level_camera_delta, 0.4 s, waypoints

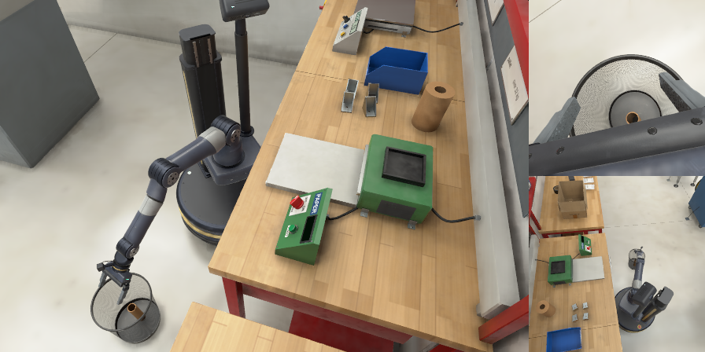R -629 1441 559, -40 74 -55, -80 1 60, 110. Camera 1831, 0 77 64, 100 -1 0

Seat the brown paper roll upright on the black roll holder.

R500496500500499500500
